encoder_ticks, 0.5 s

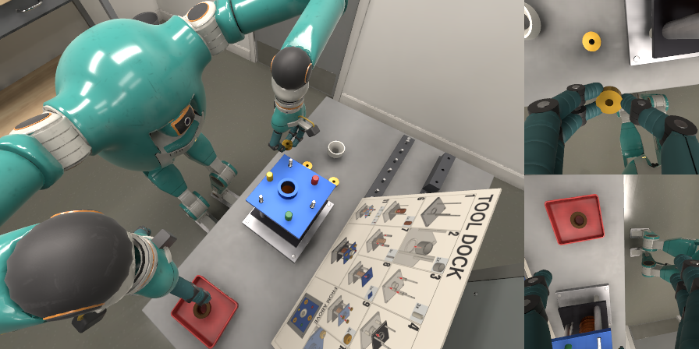R joints 140 80 -85 97 123 -107 -128, 458 -251 226, -16 1 -99, -99 1 16, 126, tips 0 -75 146, 12 74 146, -12 74 147. L joints 128 69 -80 120 -73 87 -23, 429 131 102, 0 -1 -100, -20 -98 0, 16, tips 0 17 145, 12 -17 147, -12 -16 146. Torso joints 362. Base. Camera 626 -185 634, -32 34 -88, 79 61 -6
3643,2959,1077,3154,3445,825,589,126,0,-75,146,12,74,146,-12,74,147,3499,2836,1133,3413,1222,3034,1784,16,0,17,145,12,-17,147,-12,-16,146,362,0,0,2048

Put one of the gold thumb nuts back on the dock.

3641,2960,1076,3155,3444,828,587,126,0,-75,145,12,74,146,-12,73,147,3631,2773,1173,3264,1347,3158,1854,2,0,-7,134,12,3,139,-12,2,139,364,0,0,2048
